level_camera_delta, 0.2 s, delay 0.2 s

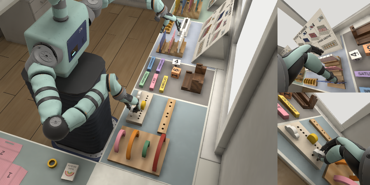R -37 952 730, -2 100 6, 97 4 -24, 7, tips 14 31 103, 19 51 104, 4 50 102. L 167 819 1168, 0 100 0, -98 0 -22, 81, tips 13 10 103, 18 -89 104, 3 -90 105. Base. Camera 1016, 0 75 66, 100 1 0

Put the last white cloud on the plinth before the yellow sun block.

R497502502502500500493t501512496i499493498m500494497 L500500500 B500500500
